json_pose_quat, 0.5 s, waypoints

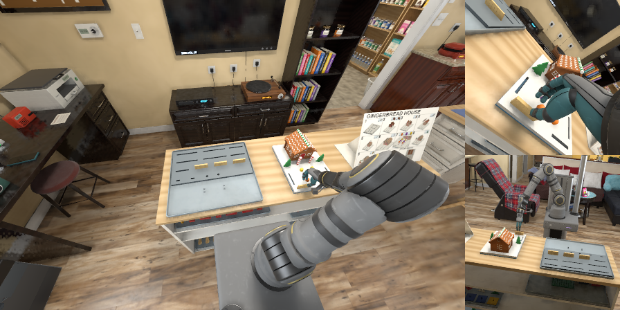R 333 -270 915, 6 -2 -100, 100 -4 6, 21, tips 12 22 105, 21 56 106, 5 56 106. Base. Camera 15 145 1555, 64 -11 -76, -17 -98 0
{"arm": {"position": [0.333, -0.270, 0.915], "rotation": [0.029, 0.721, 0.692, 0.015], "gripper": 0.021, "thumb": [0.012, 0.022, 0.105], "index": [0.021, 0.056, 0.106], "middle": [0.005, 0.056, 0.106]}, "base": [0.000, 0.000, 0.000]}

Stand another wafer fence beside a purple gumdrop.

{"arm": {"position": [0.348, -0.228, 0.925], "rotation": [0.023, 0.721, 0.692, 0.017], "gripper": 0.029, "thumb": [0.012, 0.018, 0.105], "index": [0.020, 0.060, 0.106], "middle": [0.005, 0.060, 0.106]}}
